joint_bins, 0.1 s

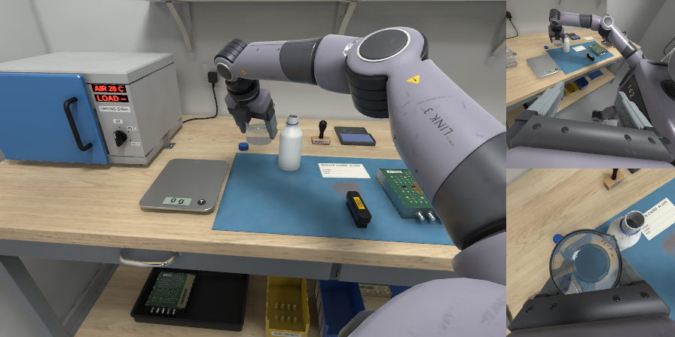R joints -64 147 48 50 -86 77 79, 615 -481 118, 19 -47 -86, -92 -38 0, 72. L joints 82 39 -27 108 -58 85 -7, 343 106 351, -1 -89 -45, -100 0 4, 94. Torso joints 337. Camera 128 -58 383, 66 -55 -51, -64 -77 0

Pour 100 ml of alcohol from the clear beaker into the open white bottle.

128 128 128 128 128 128 128 170 128 128 128 128 128 128 128 255 128
